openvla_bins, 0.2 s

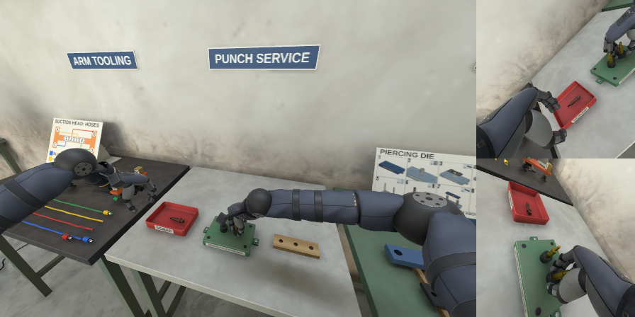R -5 252 614, 0 90 44, -47 -39 79, 20, tips 15 29 124, 21 64 126, 4 64 125, -13 56 122, -28 58 109. L -310 146 563, 0 89 46, -43 41 -80, 40, tips 15 -19 124, 24 -74 125, 6 -75 126, -10 -40 66, -21 -39 60. Base. Camera 552, 0 -89 -46

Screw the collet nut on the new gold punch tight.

128 127 129 129 201 165 13 128 128 128 128 126 128 128 127 128 128 128 128 128 128 128 128 128 128 128 128 128 105 128 128 128 128 128 128 128 128 128 128 128 128 128 128 128 128 128 128
